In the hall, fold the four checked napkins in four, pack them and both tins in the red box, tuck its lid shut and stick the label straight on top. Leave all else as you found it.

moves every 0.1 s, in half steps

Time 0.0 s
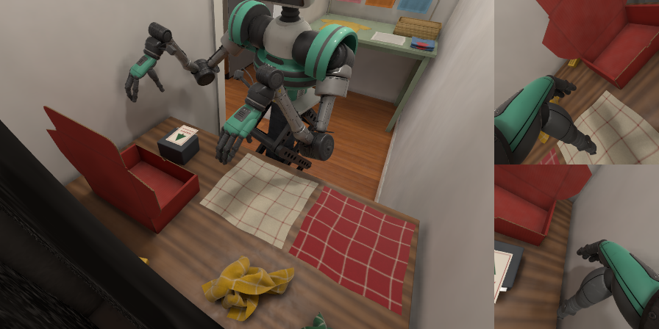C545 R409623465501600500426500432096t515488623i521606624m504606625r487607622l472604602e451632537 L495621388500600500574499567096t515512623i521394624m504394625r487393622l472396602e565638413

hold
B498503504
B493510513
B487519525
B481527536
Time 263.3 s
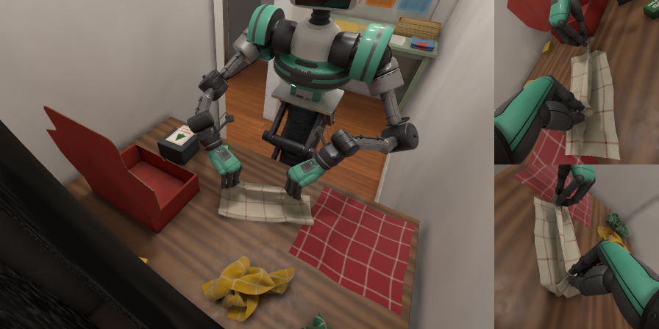C545 R493655384504600496572495431000t515541624i522553627m504549624r487547622l472549609e469621483 L542655377495600498596505527000t514461625i522449626m504450626r488453622l472451609e640633420

R487464467496522498500 L491462465499490506500
R487464467496520498500 L491462465499490506500
R489462466495520496500 L492462467498490504500
R490464468495520496500 L492462467498490504500
R488468469496522498500 L492466467498490504500
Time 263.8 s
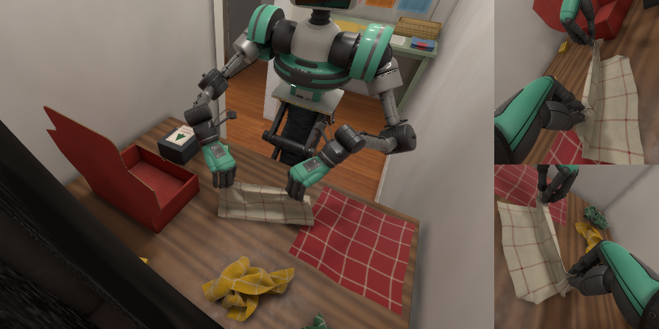C545 R490646375506599492558490419000t515541624i522553626m504549624r487547622l472549609e470618479 L540646368491600497593510535000t514461625i522449626m504450626r488453622l472451609e635631416

R485478467493522497500 L487478467497492507500
R481492465491520497500 L482490466495492511500
R478498464489520495500 L481498465495492511500
R476498465489520495500 L481500465495492511500
R476500465489522495500 L480500468493492512500
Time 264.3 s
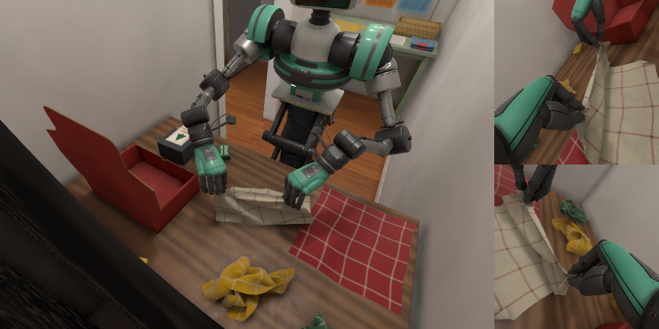C545 R484644365508598483541481411000t515541624i522553626m504549624r487547622l472549609e472617476 L535644358483598493589518541000t514461625i522449626m504450626r488453622l472451609e630631414

R478500464488522496500 L480500468493492512500
R479500466488520496500 L482498466493492512500
R479498466488520496500 L482500466495492511500
R480500463489520498500 L482500466494492509500
R479502466489520498500 L480500468494494509500
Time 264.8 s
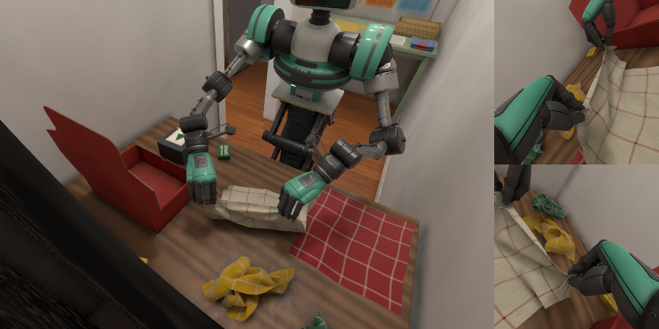C545 R479644355507596472523471407000t515541624i522552626m504549624r487547622l472549609e474617474 L529644349475596486584529546000t514461625i522449626m504450627r488453622l472451609e626633414

R482508471490520500500 L484508472494494509500
R486516476493516500500 L487518477496494508500
R487522477493514500500 L489522481496494505500
R488522479493514500500 L488522479496496505500
R488522479493514500500 L486522480496496505500
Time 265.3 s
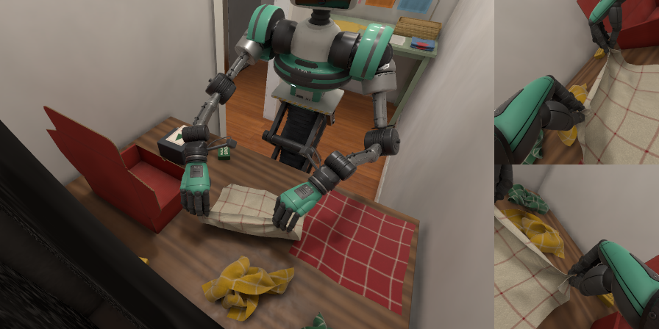C545 R475649349503594465509465407000t515541624i522552626m504549624r487547622l472549609e478618471 L525649343470594482580535549000t514461625i522449626m504450627r488453622l472451609e622634415

R488520479494514499500 L488522482496496505500
R494514487497510499500 L492512488
R498504497498504501500 L498504497498498501500
hold
hold
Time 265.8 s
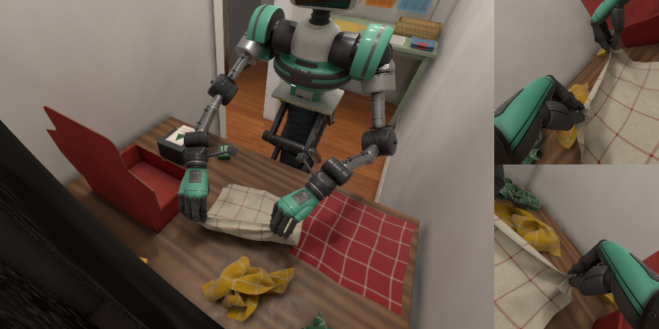C545 R473651346502593463504463407000t515541624i522552626m504549624r487547622l472549609e480619470 L524651341469593480578537550000t514461625i522449626m504450627r488453622l472451609e620635415

hold
hold
R496508491497506499500 L496508491498498501500
R490518482496512501500 L490518482498496504500
R487524477496514501500 L488522479496496505500
R489520481496512501500 L489520484498496504500
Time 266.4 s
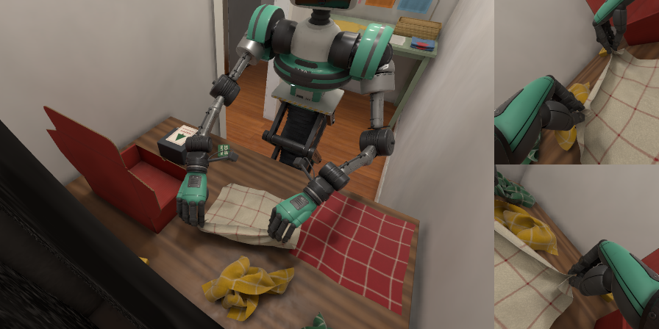C545 R472654343499592461498461408000t515541624i522552626m504549624r487547622l472549609e483618468 L522654338467592478577540551000t514461625i522449626m504450627r488453622l472451609e618635415

R495504496498504501500 L494506499500498500500
R499490516503494501500 L500490514502502496500
R501484526507490500500 L504482524504504495500
R502484528507490500500 L503482525504504495500
R504484527507488500500 L503484525504504492500
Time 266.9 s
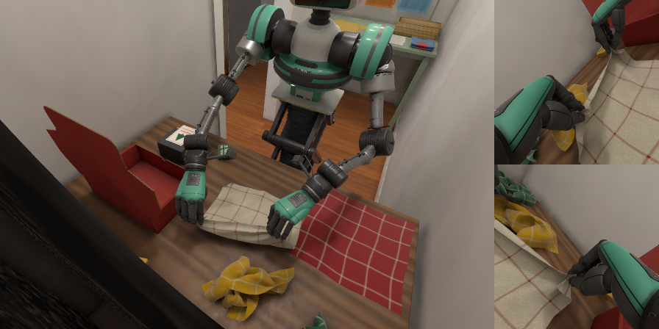C545 R471653346500593463501463407000t515541624i522552626m504549624r487547622l472549609e480619470 L522653341469593480578537550000t514461625i522449626m504450627r488453622l472451609e618635415

R504484527509488499500 L503484525504506492500
R504482527510488500500 L503482525503506493500
R505482525508488502500e477492513 L504484524504506495500
R503484525507488500500 L504484524505504494500
R503486525507488500500 L503484525504504492500
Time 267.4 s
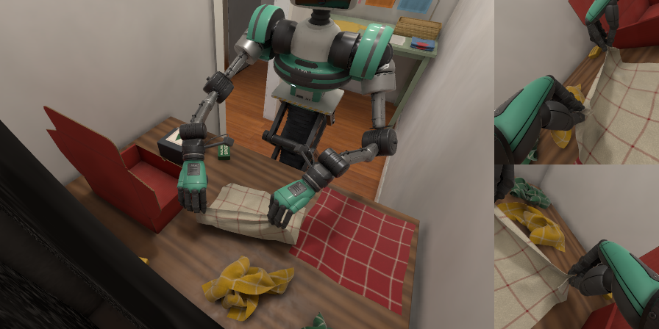C545 R472649353503595470511470405000t515541624i522552626m504549624r487547622l472549609e475618473 L523649347474595485582530548000t514461625i522449626m504450627r488453622l472451609e620634414

R504492527507486500500 L502492528504506492500
R504500531508484502500 L503500529504506492500
R504506531508482502500 L506506530504506492500
R504506531508482502500 L504506531504506492500e502506506
R504506531508482502500 L503506529504506492500
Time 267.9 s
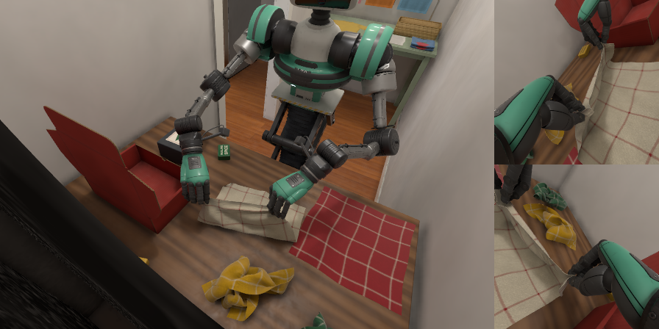C545 R474649361505597477525477406000t514541624i522552626m504549624r487547622l472549609e472618477 L524649355480597489587523544000t514461625i522449626m504450627r488453622l472451609e621634415

R504506531508482502500 L503506529504506492500
R504504531508482502500 L506506530504506492500
R504506531509482503500 L504506531503506493500
R504506531509482503500 L504506531503506493500
R504506531508484504500 L504506531504508492500
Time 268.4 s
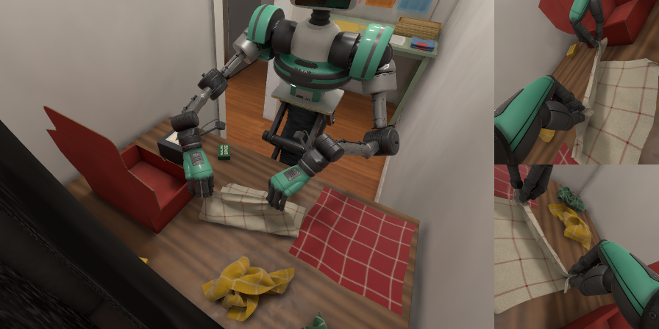C545 R475651370506599486541485410000t514541624i522552626m504549624r487547622l472549609e469618479 L525651363486599493590516540000t514461625i522449626m504450627r488453622l472451609e622635416

R504506531507484503500 L503506529504508492500
R504506531508482504500 L503506529504506492500
R504504531508482504500 L504506531504506492500
R503504529508484504500 L505506528503506493500
R501504519506490501500 L502502518
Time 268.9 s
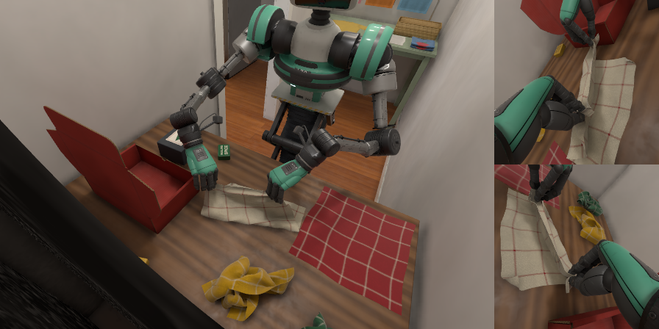C545 R476652378504600493555492417000t514541624i522552626m504549624r487547622l472549609e467618482 L526653371492600497593508535000t514461625i522449626m504450626r488453622l472451609e623635416

R500502507 L502500506501500497500
hold
hold
hold
hold
hold
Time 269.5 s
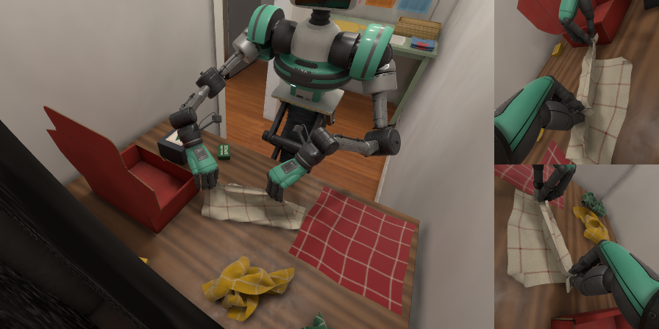C545 R476653379505600494556492418000t514541624i522552626m504549624r487547622l472549609e467618482 L527653372493600497593507535000t514461625i522449626m504450626r488453622l472451609e623635416

R507482503497502499500 L509484499499502503500
R515466504494504499500 L516466499499502506500
R516458506493504497500 L520458498497500507500
R516460506494506495500 L520458498497500507500
R516460506494506495500 L519460496497502507500
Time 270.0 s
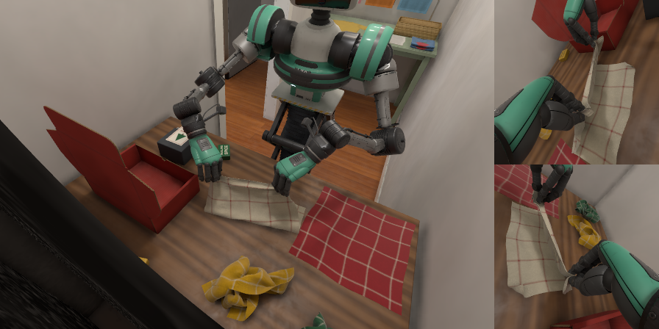C545 R480644380507599489553487416000t514541624i522552626m504549624r487547622l472549609e466619485 L530644372488599496593513534000t514461625i522449626m504450626r488453622l472451609e627634415

R516460506493506497500 L518460498497502507500
R516458506493504497500 L518460498497500507500
R517458508494504495500 L519458496497500507500
R519458506494504495500 L519460496497502507500
R517460508492504496500 L517458500497502507500
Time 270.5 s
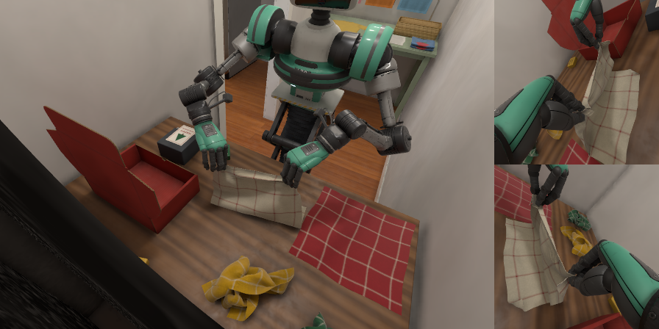C545 R485633382510598483549480415000t514541624i522552626m504549624r487547622l472549609e464619488 L535634371481598493592520532000t514461625i522449626m504450627r488453622l472451609e631632415

R509460506492502496500 L511460509497498509500
R498462508491500494500 L506460520495494511500
R494460509491498494500 L501462526495492511500
R494462509489498495500 L499462527497492509500
R496460508489498495500 L501462526498492511500
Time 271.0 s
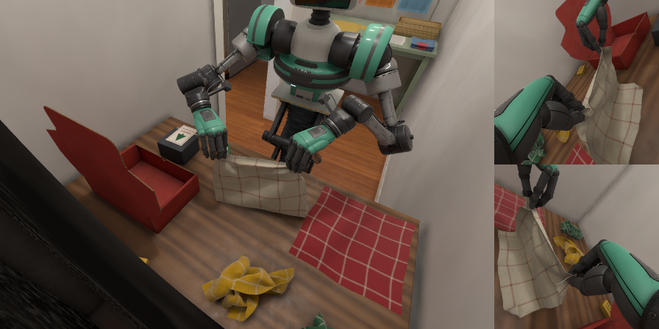C545 R485623383514596474548470418000t514541624i522552626m504549624r487547622l472549609e463619490 L536623376473596488588530537000t514461625i522449626m504450627r488453622l472451609e633632416

R496462508490496492500 L501462526496492512500
R496462508490496492500 L499462527495492511500
R496468505491498494500 L499466523494492509500
R498488489495504496500 L498488501496494505500
R498510472500508500500 L500510478500496500500
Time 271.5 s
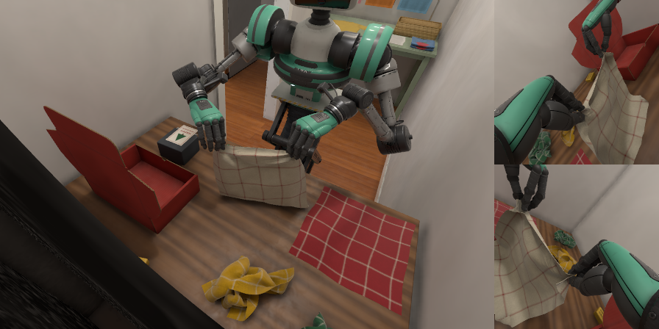C545 R484617383519593468546462420000t514541624i522552626m504549624r487547622l472549609e462619491 L535617379467593483583538541000t514461625i522449626m504450627r488453622l472451609e634634418

R498522462501510502500 L498522465502496499500
R498522462501512502500 L498524462502496499500
R498522465500512500500 L498524465502496499500
R499522467500512500500 L497522468500496500500
R499524467501512502500 L497522468499496498500
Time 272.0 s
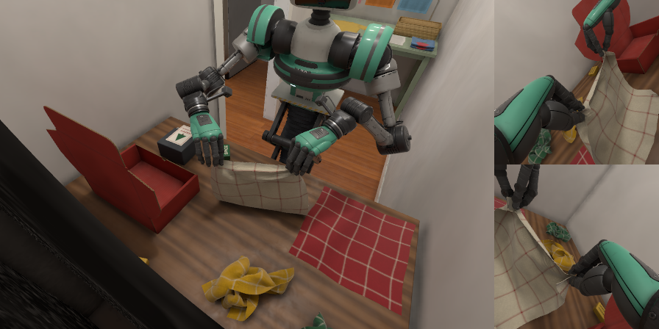C545 R484623373515593467538464415000t514541624i522552626m504549624r487547622l472549609e465619486 L534623370468593483582536545000t514461625i522449626m504450627r488453622l472451609e633634418

R498522465501512502500 L499522467501496497500
R498522462501510502500 L498522465500496500500
R498522462501510502500 L498522465500496500500
R498522465500512500500 L498524465502496499500
R499522467500512500500 L499522467501496497500
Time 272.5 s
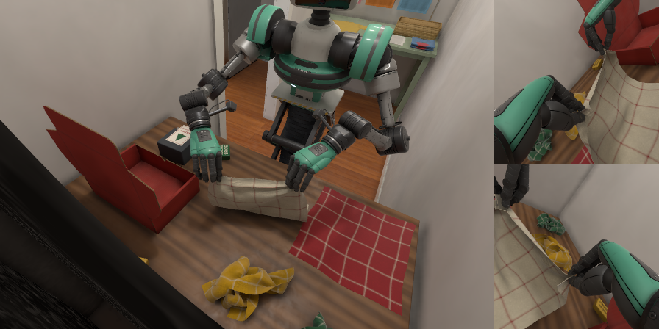C545 R483629363511594467530465411000t514541624i522552626m504549624r487547622l472549609e469618480 L534629361470594483581534548000t514461625i522449626m504450627r488453622l472451609e631634417

R498524470498510501500 L498524470499496498500
R499524474498510501500 L498524472498496501500
R499516484 L499516484
hold
hold
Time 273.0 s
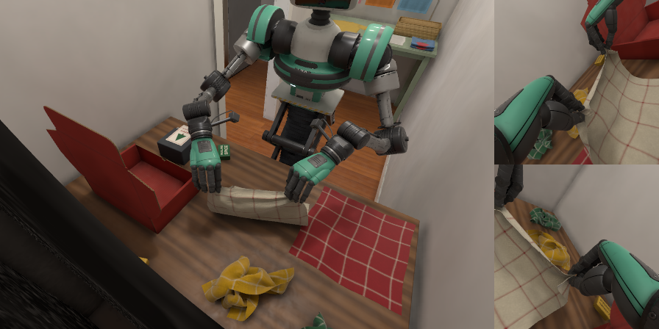C545 R483633358509594466525465410000t514541624i522552626m504549624r487547622l472549609e472619477 L533633356470594482580535549000t514461625i522449626m504450627r488453622l472451609e630634417

hold
hold
R500500500
L502500499
R502500499
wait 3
R499500498500502500500 L502500499
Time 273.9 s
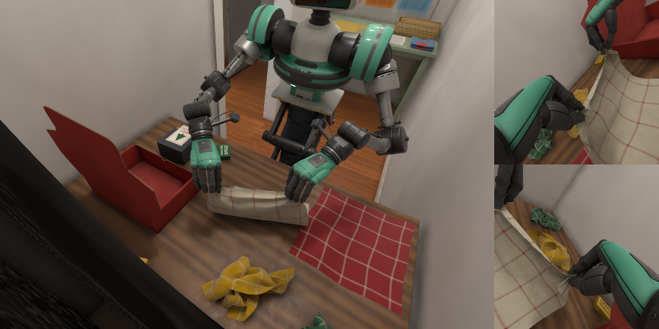C545 R483633358509594466525465410000t514541624i522552626m504549624r487547622l472549609e472619477 L534633356470594482580535549000t514461625i522449626m504450627r488453622l472451609e631634417

R498510489500504500500 L500510490
R498522480500508500500 L500522478498498501500
R499528474500510500500 L498528472
R500528471497510499500 L498528472498498501500
R498528472497510499500 L498526472499496503500
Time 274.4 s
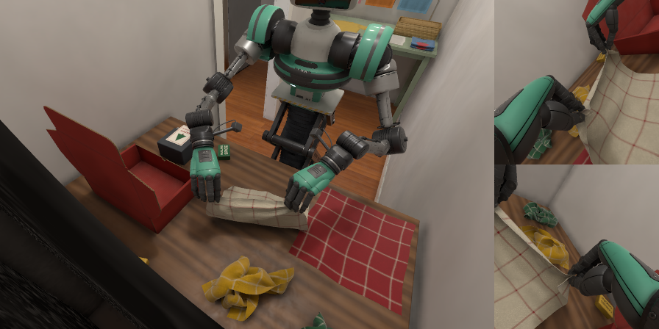C545 R482639353507593465519465408000t514541624i522552626m504549624r487547622l472549609e476619474 L533639351470593481579536550000t514461625i522449626m504450627r488453622l472451609e630635417

R499528474498510501500 L498526472
R499526474498510501500 L499528474
R501528473497512499500 L499528474500498500500
R501528473497512499500 L500528471498496501500
R498528472498510501500 L500528471
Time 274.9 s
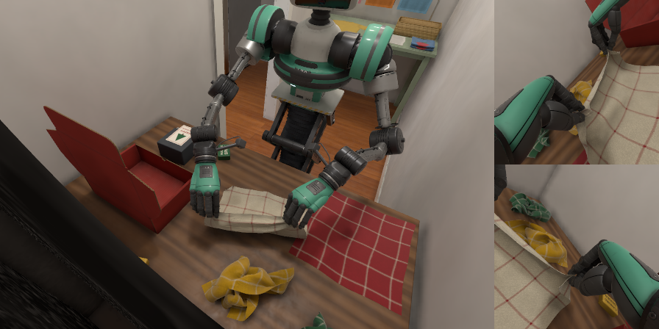C545 R482646346504593463510463408000t514541624i522552626m504549624r487547622l472549609e481619469 L533646343470593480577537552000t514461625i522449626m504450627r488453622l472451609e627635417

R498526472498510501500 L499528474498498501500
R499528474498510501500 L499526474498498501500
R499528474498510501500 L498528472498496501500
R499524477500510500500 L499524477
R499508491503502501500 L500508493501500497500
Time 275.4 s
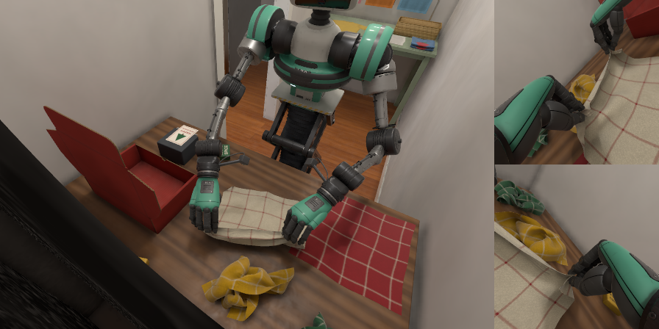C545 R482654339501593463502463407000t514541624i522552626m504549624r487547622l472549609e488615463 L532654336469593478576538553000t514461625i522449626m504450627r488453622l472451609e624635416

R501492512506494501500 L501492512504502495500
R499482523508490502500 L501482523504504492500
R500482524510490500500 L501482526506504491500
R501482523510490500500 L501482523506506491500
R503484522510490500500 L500484522506506491500
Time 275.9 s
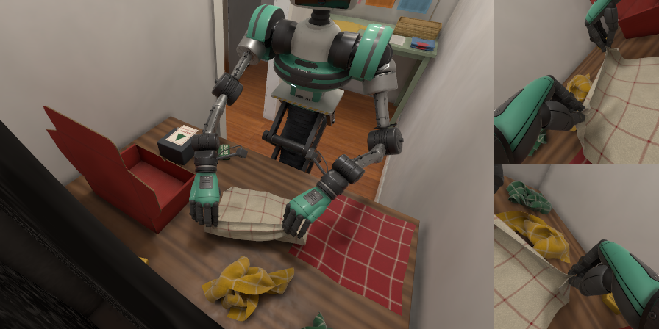C545 R482650343502595470509469405000t514541624i522552626m504549624r487547622l472549609e484615464 L533651341475595483580530552000t514461625i522449626m504450627r488453622l472451609e625634415

R502484520510488500500 L500482522504504492500
R500484522510488500500 L500484524504504492500e496498498
R501488526510486500500 L501492526506506491500
R500498529510484500500 L501498526506506491500
R502504528509482503500 L501502526506504491500
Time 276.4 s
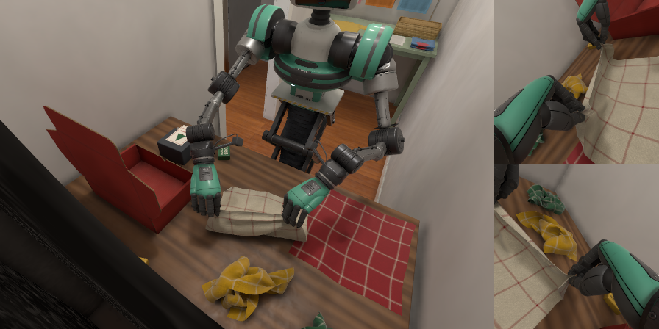C545 R482648350505598478521478405000t514541624i522552626m504549624r487547622l472549609e481614466 L533648347481598488584522549000t514461625i522449626m504450627r488453622l472451609e625633414

R502504528509482503500 L501504526504504492500
R502504528509482503500 L501504526504506492500
R500504529509482503500 L502504528506506491500
R502504528509482503500 L501504526506504491500
R502504528509482503500e488490503 L501504526504504492500
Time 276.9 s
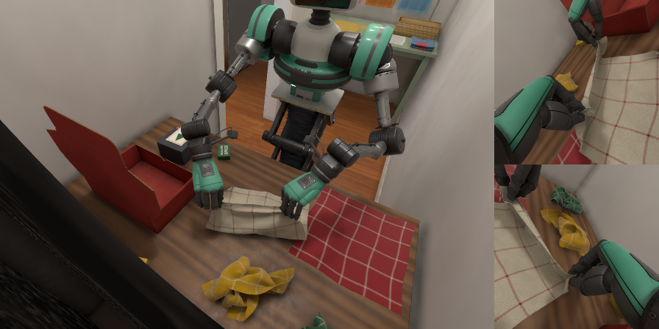C545 R483649358504599487537486408000t514541624i522552626m504549624r487547622l472549609e479614468 L534649355488599494587513547000t514461625i522449626m504450626r488453622l472451609e625633414

R502504528509482503500e488490503 L501504526504504492500
R501502526509484503500 L501504526504504492500
R500504517506490501500 L500502517503504493500
R499500506503496501500 L502500506
R498500501
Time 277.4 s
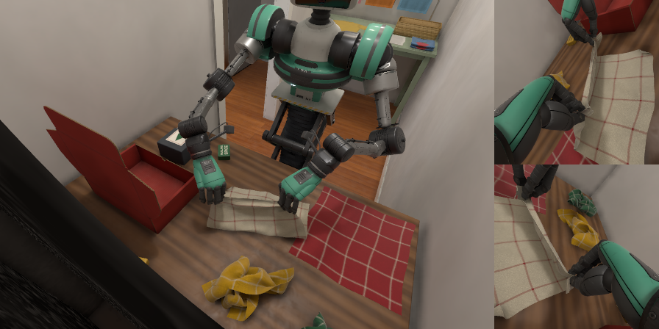C545 R483650363503600493547492412000t514541624i522552626m504549624r487547622l472549609e477613468 L534650360494600496589507544000t514461625i522449626m504450626r488453622l472451609e625632414

L502500499
hold
hold
hold
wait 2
R508502512500494500500 L507502507500504500500
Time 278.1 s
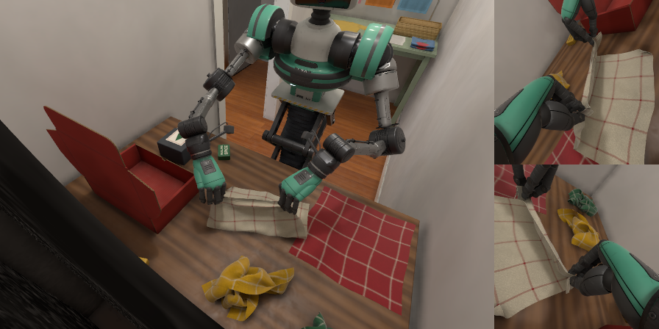C545 R483650363503600494547493412000t514541624i522552626m504549624r487547622l472549609e477612468 L534650360494600496590507544000t514461625i522449626m504450626r488453622l472451609e625632414

R517506522500488500500 L513506513500508500500
R519508528501486502500 L516510516502512499500
R521506527501484502500 L516510516502512499500
R522508529500484500500 L516510513499512498500
R522508529500486500500 L516510513499512498500
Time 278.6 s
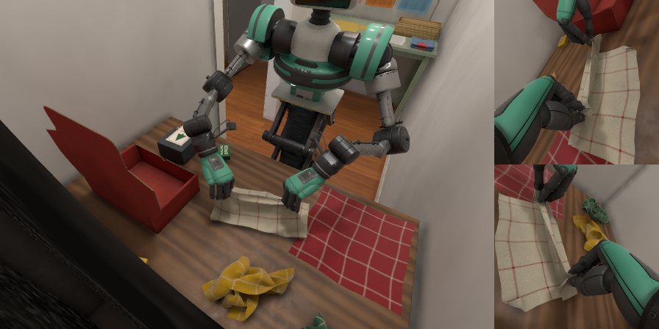C545 R489652370503600494558493419000t514541624i522552626m504549624r487547622l472549609e475617473 L538653363494600497594507534000t514461625i522449626m504450626r488453622l472451609e630632415

R519508528503486501500 L515508514502512499500
R521506527503484501500 L515508514502510499500
R521508527503486501500 L516510513502510499500
R521510527500486500500 L516510513500512500500
R520516525500486500500 L515514514499512498500
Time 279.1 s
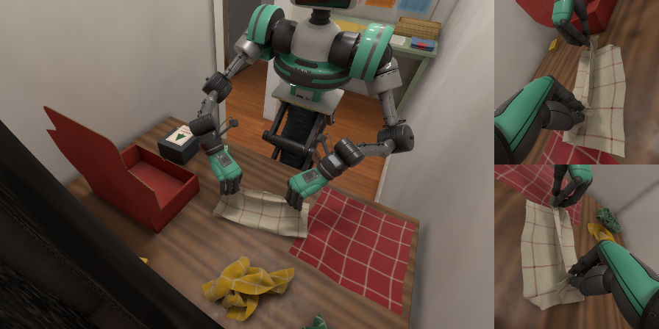C545 R494655377503600495568494427000t514542624i522552626m504549624r487547622l472549609e474620477 L542656367494600498597506525000t514461625i522449626m504450626r488453622l472451609e634632417

R517522525503486501500 L515522514501512497500
R516524523501484502500 L513524513502512499500
R516526523501484502500 L513526513502512499500
R517528522503486501500 L513524513501512497500
R517526522502486499500 L513524513499512498500
